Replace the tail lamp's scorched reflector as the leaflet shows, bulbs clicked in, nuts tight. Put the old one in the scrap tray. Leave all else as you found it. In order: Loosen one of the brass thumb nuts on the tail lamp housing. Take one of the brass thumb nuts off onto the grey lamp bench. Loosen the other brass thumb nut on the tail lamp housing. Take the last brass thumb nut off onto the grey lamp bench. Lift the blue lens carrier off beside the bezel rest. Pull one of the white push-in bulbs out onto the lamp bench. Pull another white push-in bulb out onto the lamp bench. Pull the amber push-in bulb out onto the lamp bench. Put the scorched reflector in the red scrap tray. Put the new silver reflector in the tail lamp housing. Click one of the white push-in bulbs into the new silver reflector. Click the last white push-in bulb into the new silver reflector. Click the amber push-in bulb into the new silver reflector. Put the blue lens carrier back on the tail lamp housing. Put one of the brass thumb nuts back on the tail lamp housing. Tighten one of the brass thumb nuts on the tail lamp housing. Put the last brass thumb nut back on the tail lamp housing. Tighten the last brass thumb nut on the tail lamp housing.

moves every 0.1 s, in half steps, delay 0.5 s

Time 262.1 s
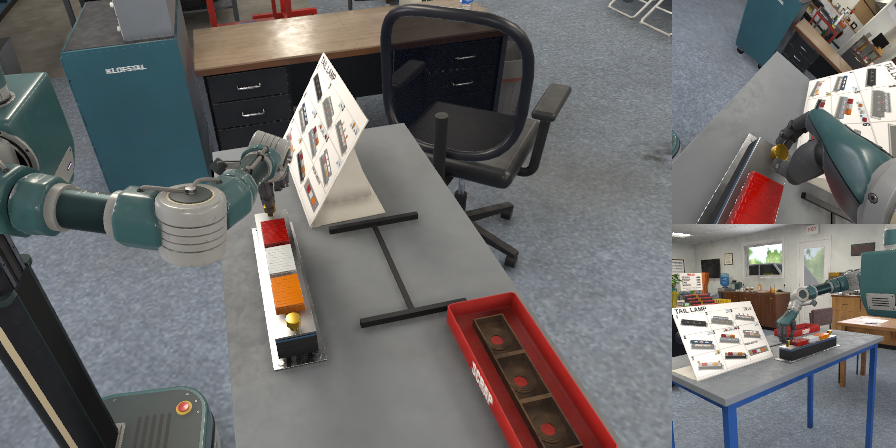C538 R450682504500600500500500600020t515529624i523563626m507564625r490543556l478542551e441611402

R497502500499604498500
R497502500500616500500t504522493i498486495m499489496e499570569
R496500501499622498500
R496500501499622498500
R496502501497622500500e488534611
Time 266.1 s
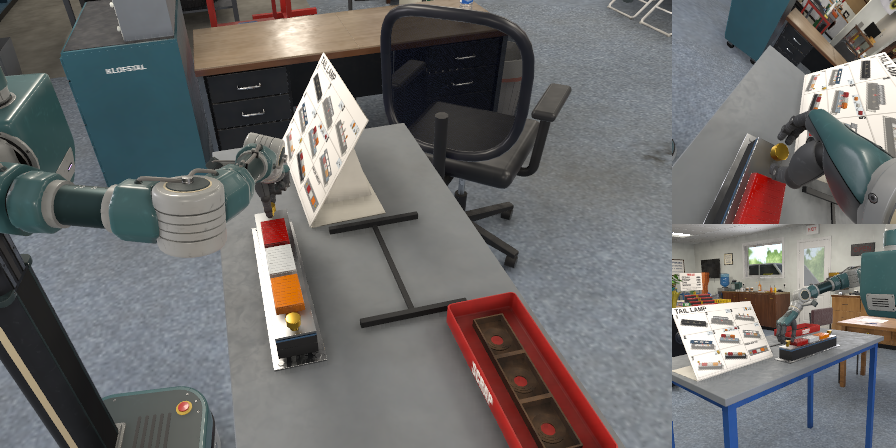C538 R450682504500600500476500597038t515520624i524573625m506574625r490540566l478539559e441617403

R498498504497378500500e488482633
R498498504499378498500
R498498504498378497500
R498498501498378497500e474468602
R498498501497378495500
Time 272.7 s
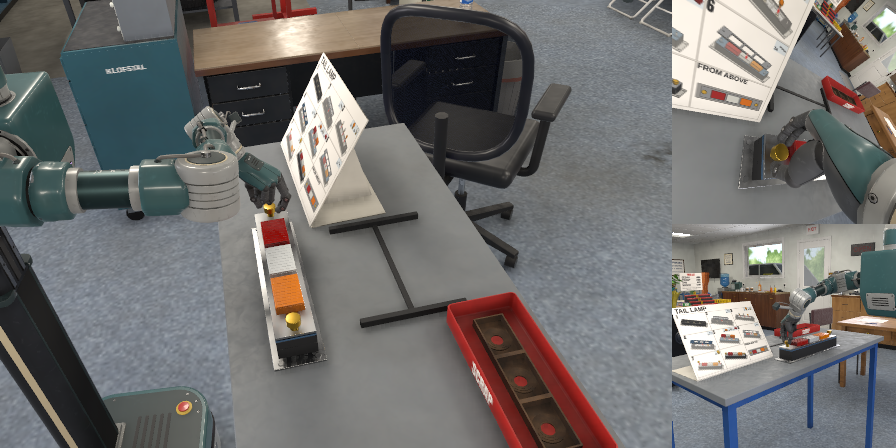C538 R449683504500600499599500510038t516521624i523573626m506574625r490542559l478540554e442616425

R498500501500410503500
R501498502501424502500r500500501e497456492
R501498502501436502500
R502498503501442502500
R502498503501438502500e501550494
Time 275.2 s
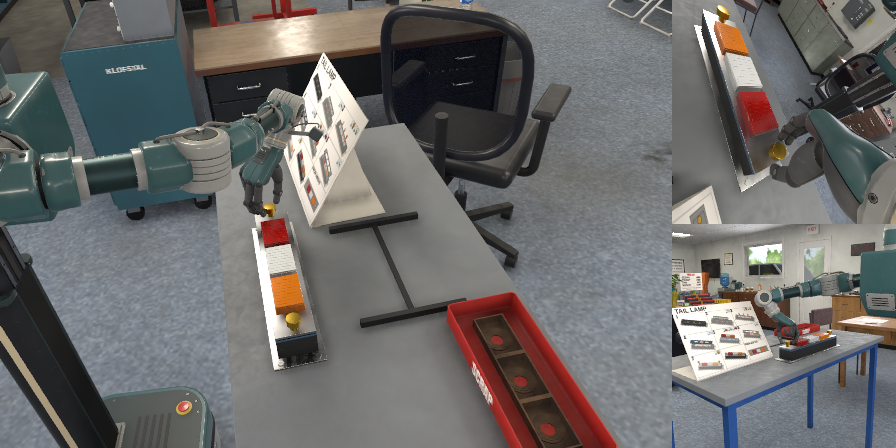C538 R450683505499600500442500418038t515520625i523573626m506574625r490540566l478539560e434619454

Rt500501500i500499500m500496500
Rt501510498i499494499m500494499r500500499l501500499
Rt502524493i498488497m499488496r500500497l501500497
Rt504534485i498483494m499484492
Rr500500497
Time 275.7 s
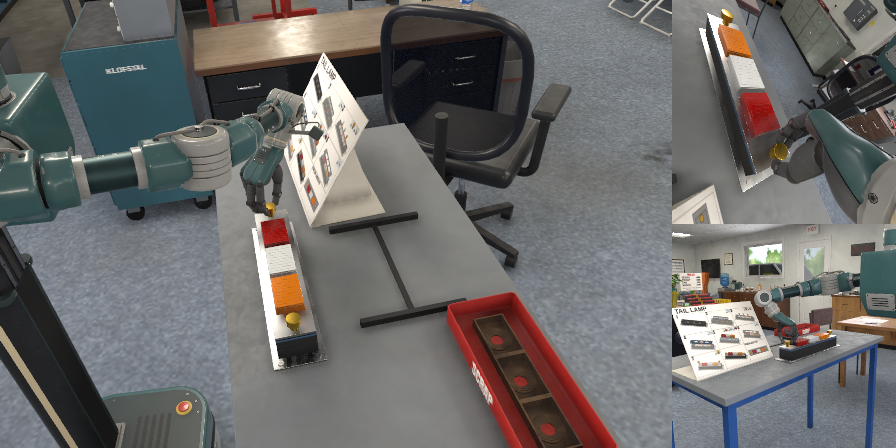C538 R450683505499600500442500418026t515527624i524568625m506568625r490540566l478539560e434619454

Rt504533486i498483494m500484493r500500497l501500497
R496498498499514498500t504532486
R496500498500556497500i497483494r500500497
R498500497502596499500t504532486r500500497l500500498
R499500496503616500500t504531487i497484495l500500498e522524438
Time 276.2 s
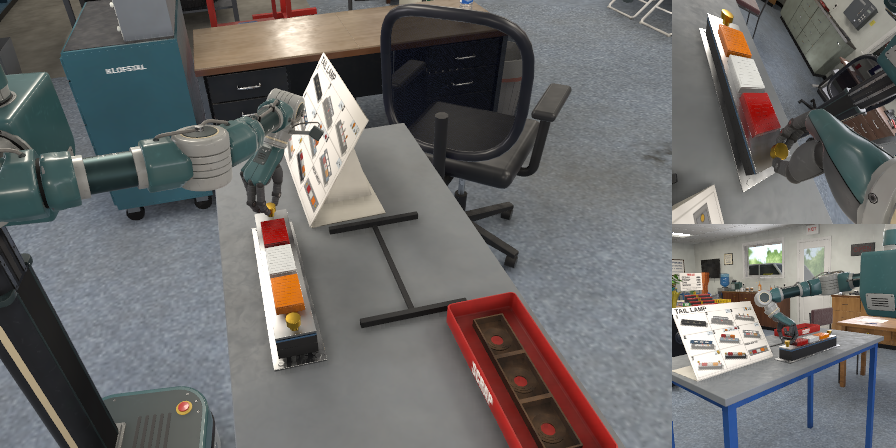C538 R450683505500600500442500418019t515531624i524565625m506564625r490540563l479539557e434619454

R498500497501620502500
R498500497500622500500t504529488i497485495m499486494r500501498l500501499e524524395
R498500497502624499500t504528489i497486495l500501499
R498500497502624499500t505527490i497487496m499487495e515518372
R496502498502622499500t505526490r499501499l500501499
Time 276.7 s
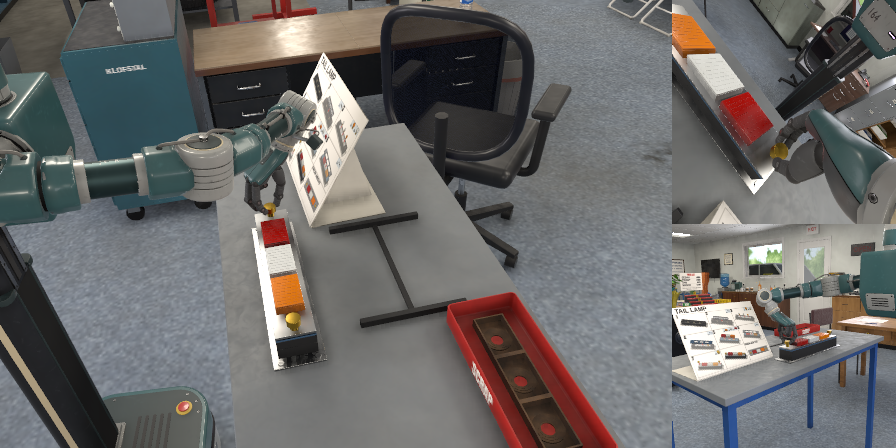C538 R450683505500600500405500469019t514530624i525564625m507564625r491540559l479539553e436623447

R496502498502620499500e499498381
R496502498502614499500t504525491m500488495r499501499l500501499
R496502498502602499500r500502499e498464421
R497502500502590499500
R497502500502582499500
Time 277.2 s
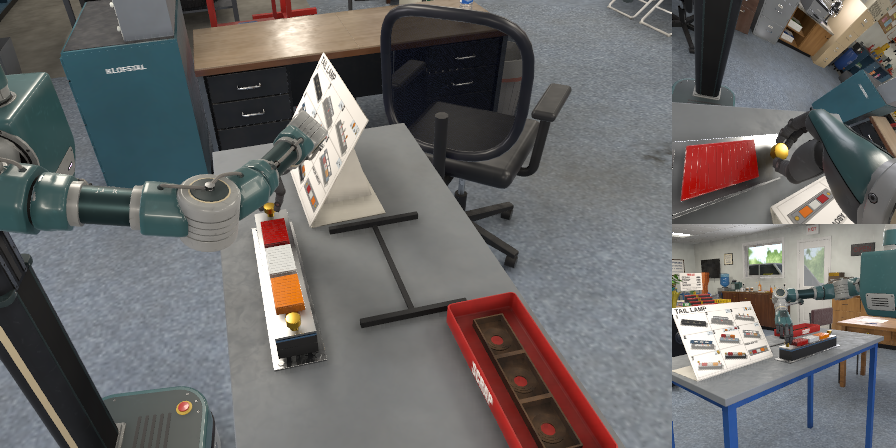C538 R450683504501600499426501567019t514530624i524565625m506564625r490541557l479541551e441627419

R494502499500578500500e498478477
R494502499500576500500t504527489i498486495m499487494l500501500e496504483
R496502501500578500500
R496502501499584498500t505528489i498485495m499486494
R497500502499592498500t505531487i497483494m500484493
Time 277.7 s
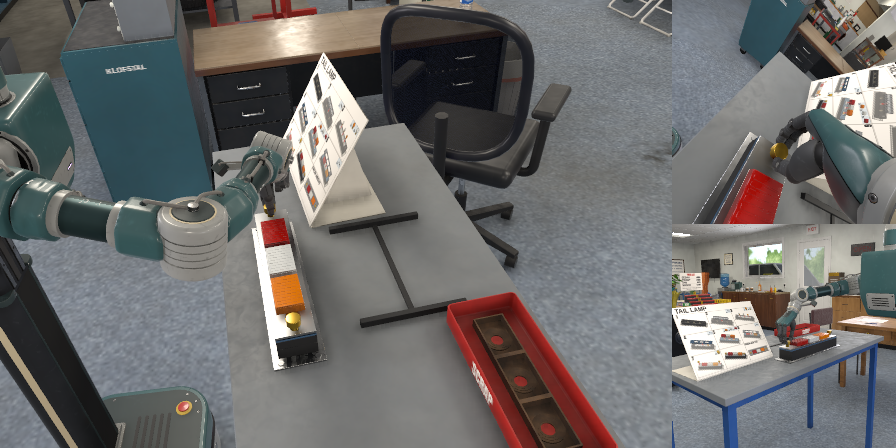C538 R450683504500600499492501600020t515530624i524565625m506565625r490543556l478541551e440620401

R497500502500600497500t505531486i497482494
R495500503500610497500t505532486
R495500503499618498500e501538595
R496500505499622498500
R496500505499622498500t504530487i497483494m498485494e492526613
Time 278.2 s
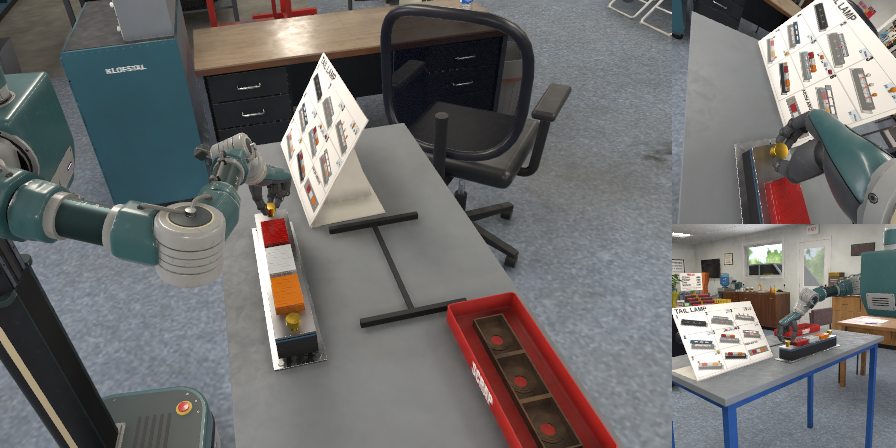C538 R450683504499600499558501582019t515531624i524565625m506565625r490543556l478542551e440623401

R496500505498622501500t504529488i497484495m498486494e493494615
R498500504498622501500t504527489i497485495m499487495e492474611
R498500504497622500500i497486495m500488495e491454602
R500500503497622500500t504526490e489436596
R500500503497622500500t504525491m500489496e485434584
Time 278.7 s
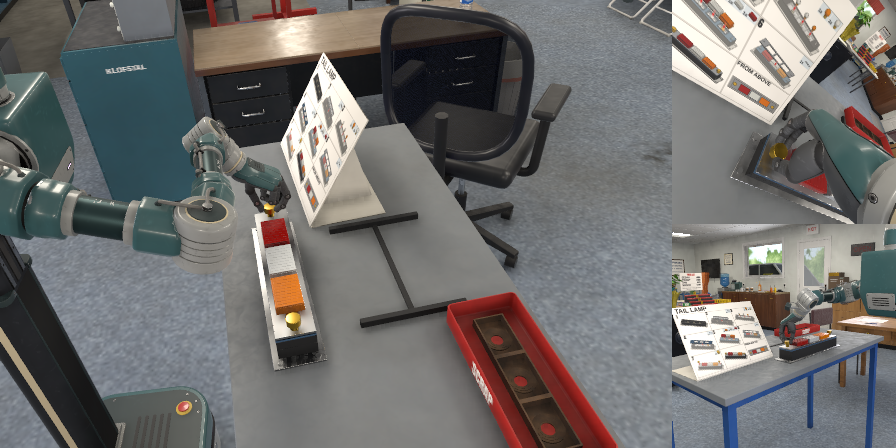C538 R449683504499600501600501496019t515530624i525565625m507564625r490543556l478542551e439633422

R500500503498600501500t505526490e485452559
R498500501500556500500
R498500501500520500500m500488495
Rt505528489i497485495m500487494
hold
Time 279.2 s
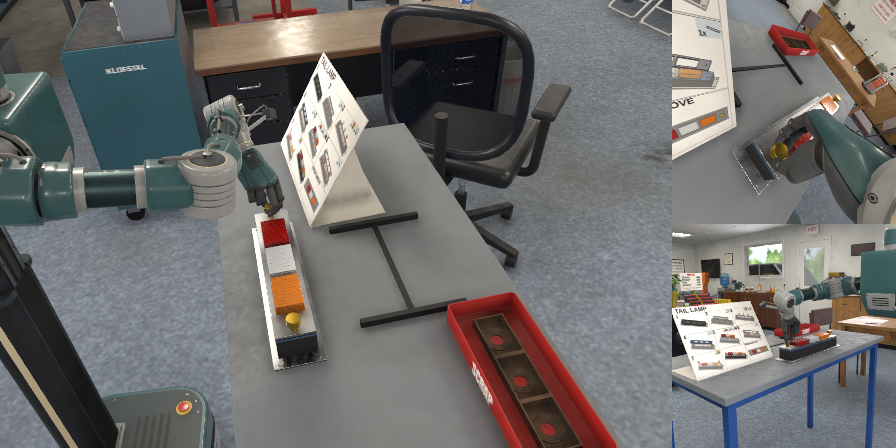C538 R450683504500600501546500411019t514530624i524564625m506564625r490543556l478542551e436622446

Rt504523492i498487496m500489496
Rt501509498i499495499m500496499
R498498501500494500500t500499500i500501500m500501500
R498498501500456500500t500499500m500501500e508498480
R497498500500412500500t500499500i500502500m500502500e516504457
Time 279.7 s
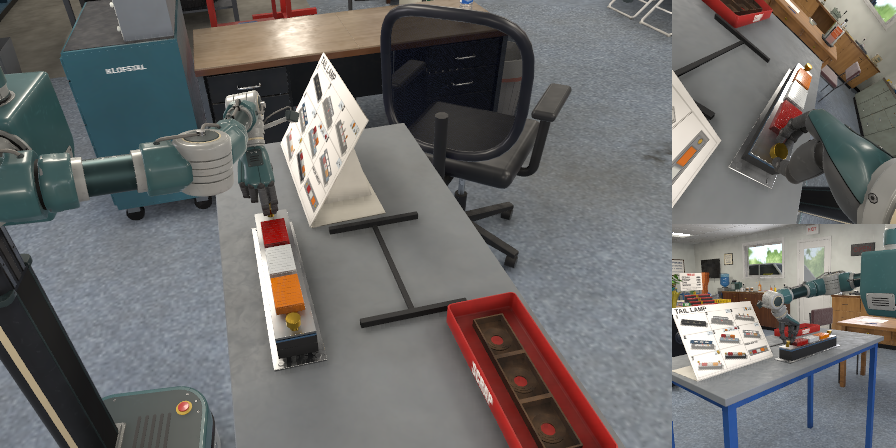C538 R450683504500600500522500402019t515530624i524565625m506564625r490543556l478542551e435619450

R496498498500386500500t500498500i500502500m500502500e522510433
R496498498500380500500t500494500i500505500m500504500r500499501l500500501e522508421
R497500500500380500500t500492500i500506500m500508500r500498504l500498503
R497500500500380500500i500504500m500506500r500499503l501497504e519482406
R499498498499380498500t500497500m500503500r500498506l501499503
R498500497499378498500r500499505l501498503
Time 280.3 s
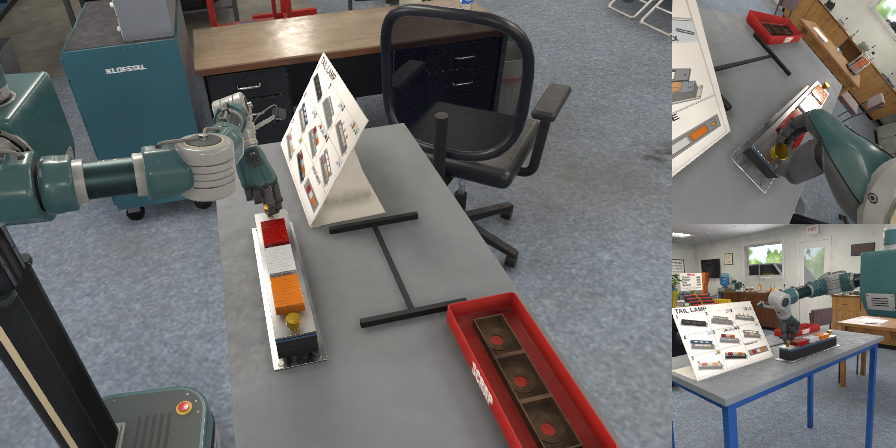C538 R450683504500600500565500424025t515528624i524568625m506567625r490543556l478542551e438620443

R499500498500378500500r500500504l500499505e503470393
R499500498498380501500r500500503
R500500500498388501500i499500500e496460425
R500502500501398502500r500500502
R501500502501410502500r500500501
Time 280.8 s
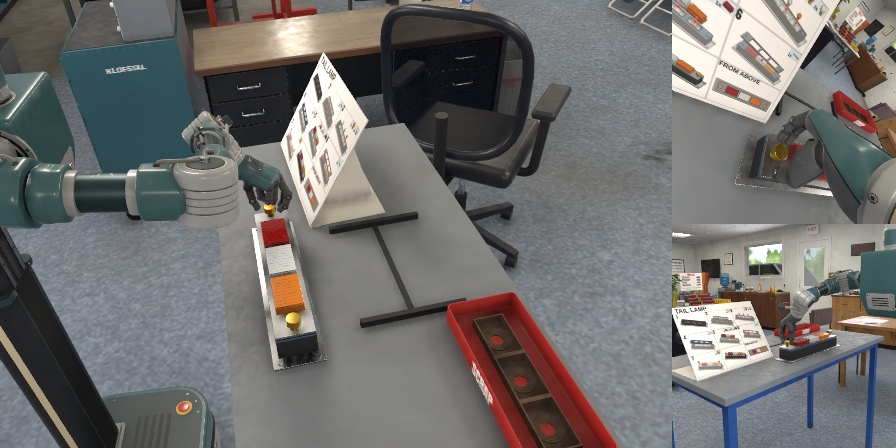C538 R449683504500600500598500519038t515520624i524573625m506574625r490540562l479540555e442616420

R501498502501424502500e497454492
R501498502501436502500l501500500
R501498502501440502500
R501500502501438502500e501552492
R501500502500432500500e500596493
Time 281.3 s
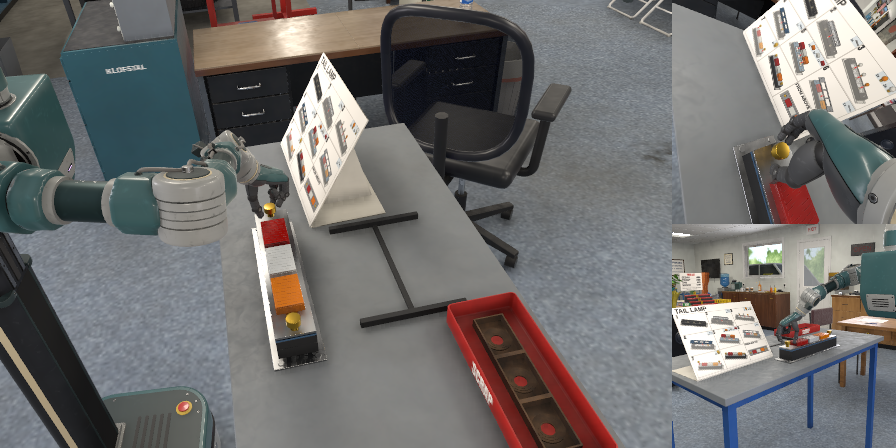C538 R449683503500600499543501590038t515520624i523573625m506574625r490541566l478539559e442607404

R500502500498428501500e496614505
R498500501500420500500e492612527
R498500504500404500500
R498502504500388500500
R499498506500380500500
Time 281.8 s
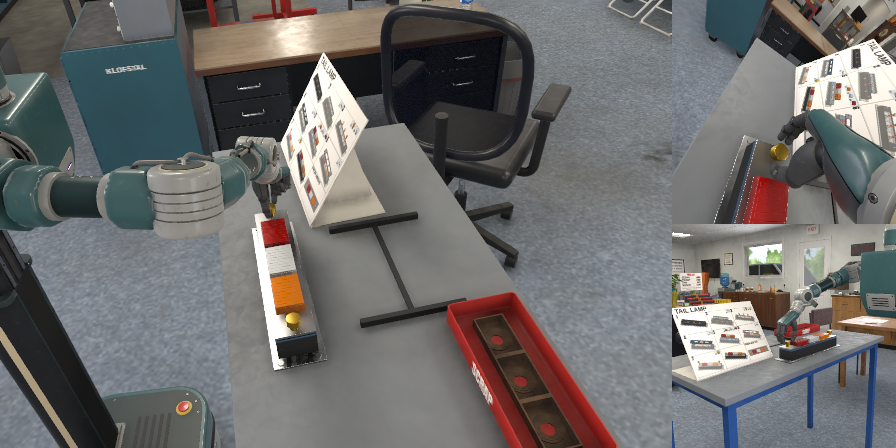C538 R450683504500600499490501599038t515520624i523573625m506574625r490540566l479539559e441611403

R498500504498378501500
R497498502497378500500
R498498504499376498500e480474629
R498498504498378497500
R500498503498378497500
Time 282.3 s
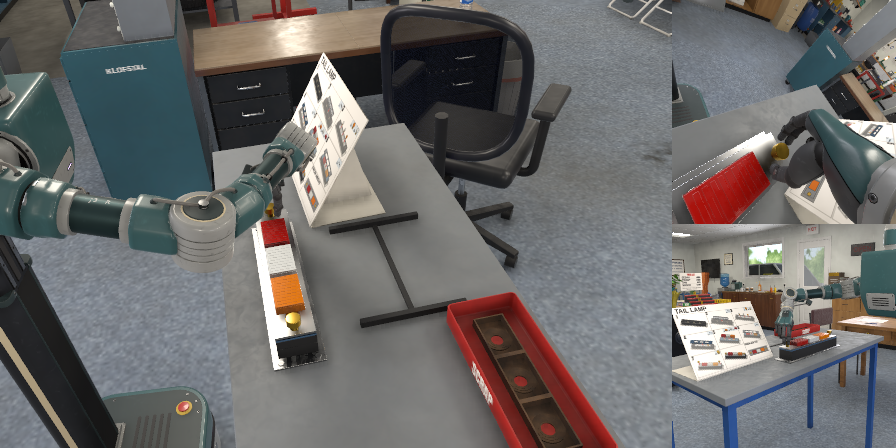C538 R450683504500600501419500558038t515520624i523573625m506574625r490540566l479539559e441627419

R498498501498378497500e473472580
R500498500498388497500
R502498499497428495500
hold
hold
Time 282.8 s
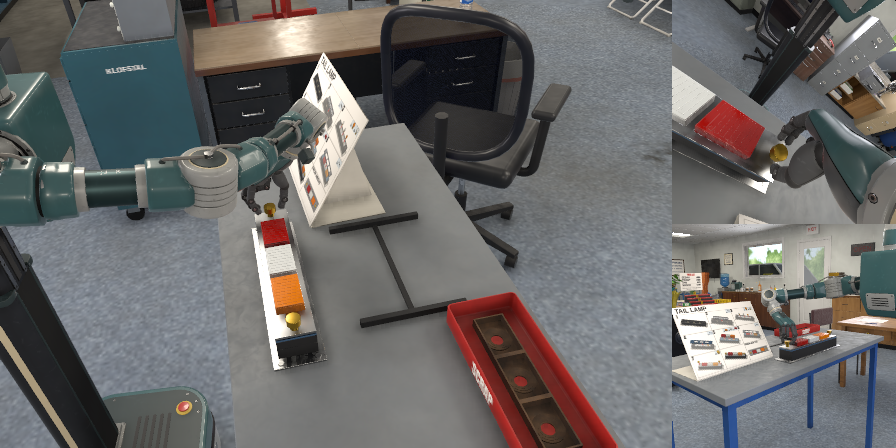C538 R450683505499600501409500459038t515520624i523573625m506574625r490540566l479539559e436623447

Rt500503500i500497500m500496500
R497498500500500500500t500509500i500491500m500491500
R497498500t500504500i500498500m500498500
Rt501515496i500493498m500493497r500500498l500501499
Rt500502500i500496500m500496500r500500501l500500501
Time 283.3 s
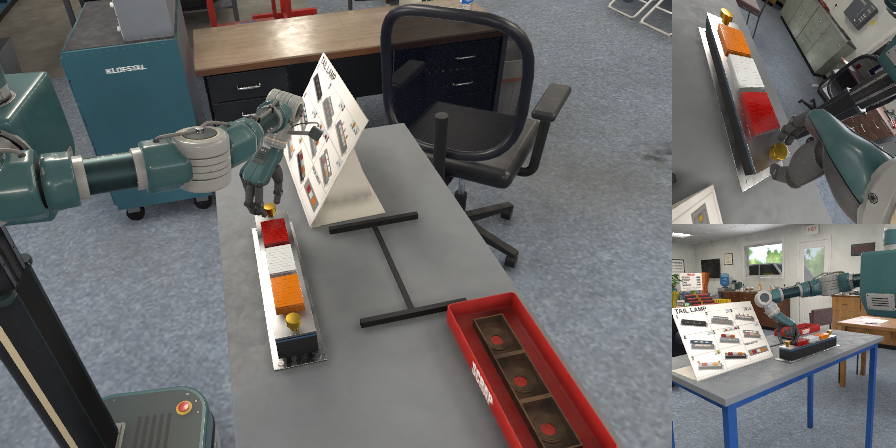C538 R450683505500600500442500419038t515520624i523573625m506574625r490540566l479539559e434620454

Rt500498500r500500501l500500501
Rt501501500i500499500m500501500r500500501l500500501
Rt502517495i499494498m500495497r500500498l500501498
R498500501500510500500t503529489i498488495m500489494r500500497l501500497
R499500498500550500500t504532487i498485494m499486494r500500497l501500497
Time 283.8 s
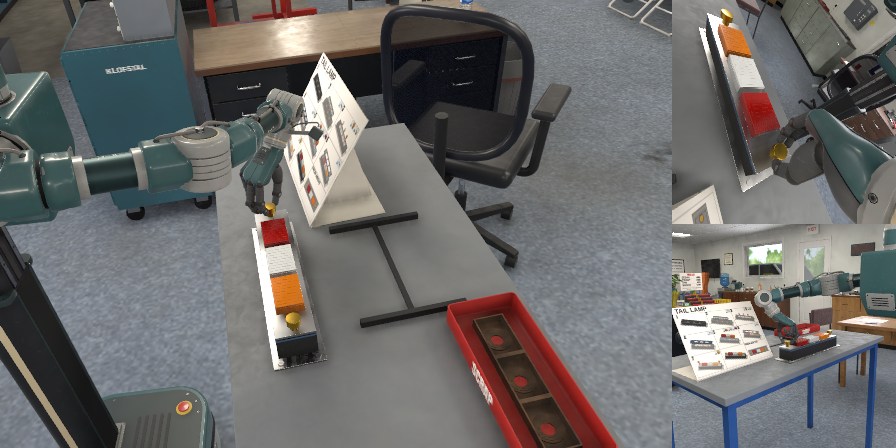C538 R450683505500600500442500418022t515529623i524567625m506566624r490540565l479539559e434620454

R498500497502592499500i498483494m499485494r500500497l501500497e515516465
R498500497502616499500r500500497
R498500497500622500500r500500497l500500498
R498502497500624500500r500500497l500500498e525524397
R497502495500622500500
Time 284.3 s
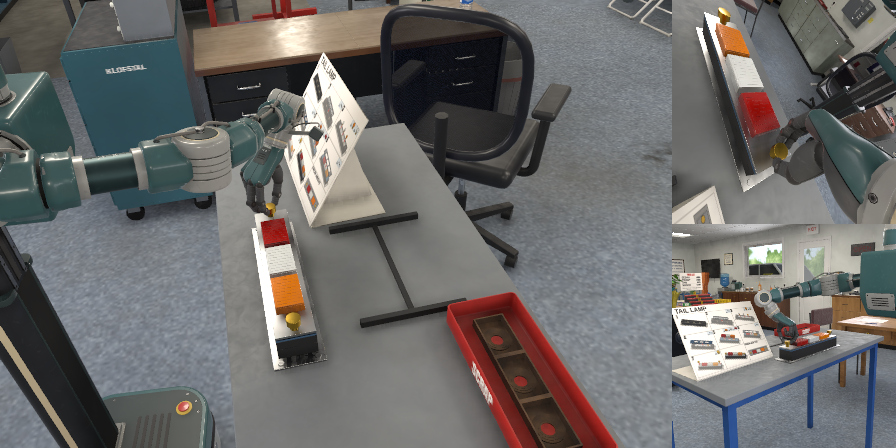C538 R450683505500600500433500426020t515531623i524566625m506565624r490540564l479539557e434621453

R497502495502622499500t505531487r500501497l500501498e516516369
R497502495502622499500
R495502496502620499500
R496502498500616500500r499501498l500501498e495488396
R496502498500604500500e498464421
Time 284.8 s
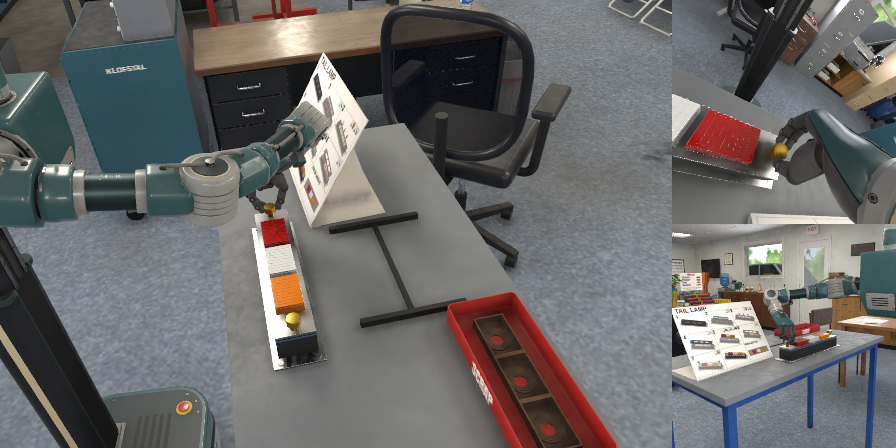C538 R450683504500600499404501529019t514530623i525564625m505564624r491540559l479540554e440626432

R496502498502590499500
R494502499502582499500
R494502499502576499500e502448479
R496502501500572500500
R496502501499570498500
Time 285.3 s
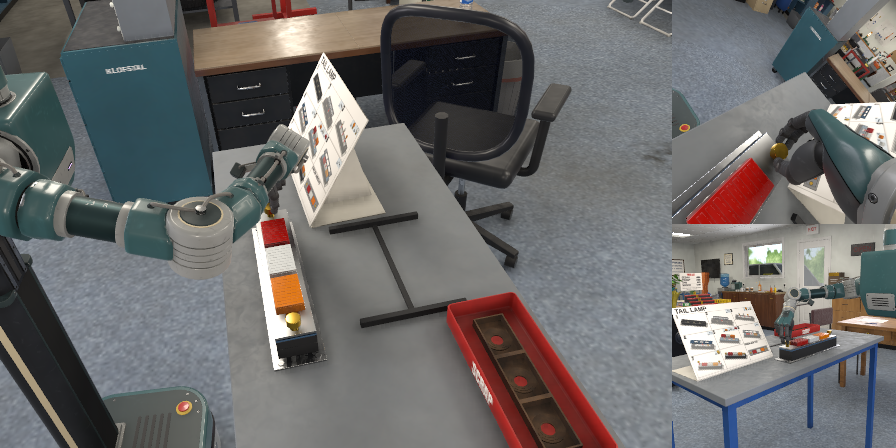C538 R450683504500600499470501595019t513531623i525565625m505564624r490542556l478541551e440624405

R494502502499576498500
R494502502499586498500
R494502502500596500500
R495502503500606500500e504538558
R495502503500614500500
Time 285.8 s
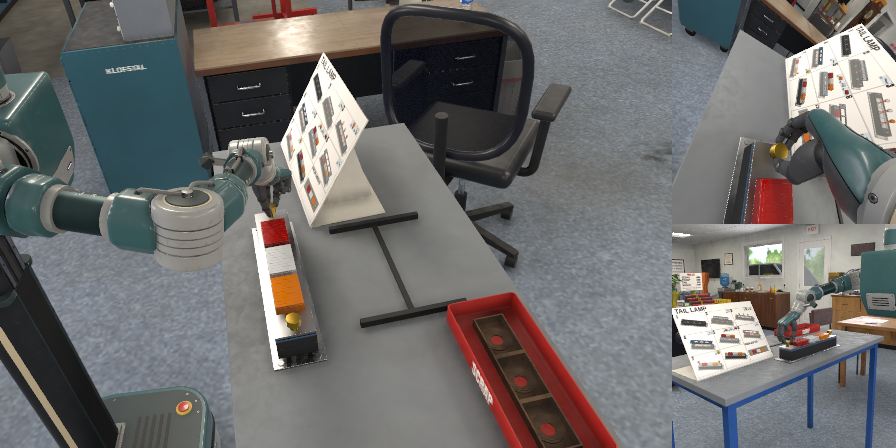C538 R450683504499600500527500596019t514531623i525565625m505564624r490542556l478541551e441615400

R495500503499620498500e501532602
R498500504499622498500t507530487r500501500l500501500
R498502504497622500500e486534612
R498500504498622501500e483518608
R498500504497622500500e482494603
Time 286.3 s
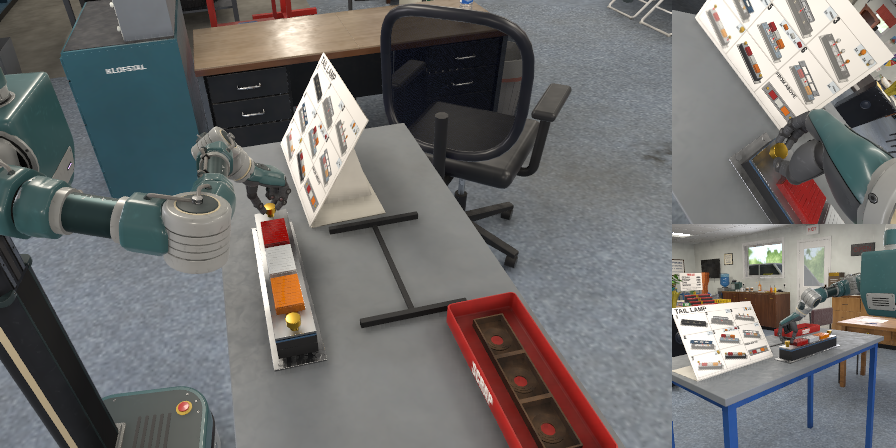C538 R449683504499600501594501535019t514531623i525565625m505564624r490542556l478541551e441623411

R498502504497622500500e486458598
R500502503497622500500e486440588
R500500503500614500500e486444574
R498500501500576500500
hold
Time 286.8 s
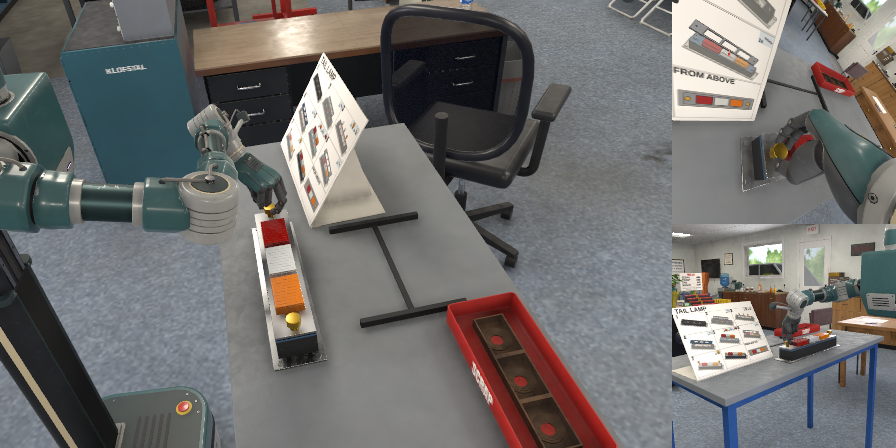C538 R449683504500600501577501436019t515531623i525565625m505564624r490543556l478542551e438629436

hold
hold
R500500500t503516495i498491497m500493497
R500498500500492500500t499500500i500499500m500499500
R500498500500454500500t500499500i500501500m500501500e508496480
